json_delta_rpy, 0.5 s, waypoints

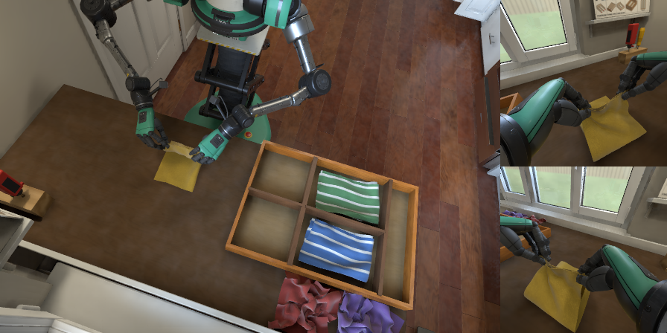R 602 -44 835, 14 56 -82, 96 12 24, 0, tips 16 40 125, 21 51 126, 2 50 126, -12 47 122, -28 49 109. L 605 64 836, 13 -56 -82, -96 13 -24, 0, tips 16 -39 124, 22 -49 125, 5 -51 126, -13 -47 122, -28 -49 109. Base. Camera 1083 352 1764, -47 -8 -88, -30 95 7

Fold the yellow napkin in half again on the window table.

{"right": {"position": {"x": 29.6, "y": -0.3, "z": -16.8}, "rotation": {"roll": 0.0, "pitch": 10.3, "yaw": 0.1}, "thumb": {"thumb_x": 3.0, "thumb_y": 30.3, "thumb_z": -14.4}, "index": {"index_x": -2.5, "index_y": -20.1, "index_z": -9.3}, "middle": {"middle_x": 2.8, "middle_y": -9.5, "middle_z": -5.3}, "little": {"little_x": 0.0, "little_y": 0.3, "little_z": 0.0}}, "left": {"position": {"x": 29.0, "y": -1.3, "z": -17.2}, "rotation": {"roll": -0.1, "pitch": 10.2, "yaw": 0.3}, "thumb": {"thumb_x": 2.5, "thumb_y": -28.7, "thumb_z": -13.6}, "index": {"index_x": -3.3, "index_y": 16.9, "index_z": -7.8}, "middle": {"middle_x": 0.0, "middle_y": 8.9, "middle_z": -4.8}, "ring": {"ring_x": 0.0, "ring_y": -0.7, "ring_z": 0.0}, "little": {"little_x": 0.1, "little_y": -0.8, "little_z": 0.0}}}
